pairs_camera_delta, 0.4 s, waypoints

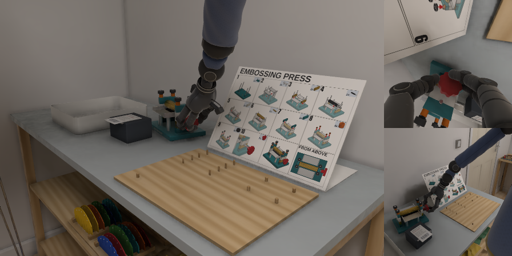R 9 -17 1141, -18 59 79, -73 46 -51, 32, tips 0 -29 176, 15 10 172, -15 41 179. Base. Camera 389, 0 -96 -29

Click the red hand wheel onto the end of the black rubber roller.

position x=+0 y=+0 z=+2 rotation rx=+0.1 ry=-0.2 rz=+0.1 grip=-14 thumb thumb_x=+0 thumb_y=+24 thumb_z=-9 index index_x=+0 index_y=+0 index_z=+0 middle middle_x=+0 middle_y=-37 middle_z=-12 | base forward=+0 left=+0 turn_left=+0.0
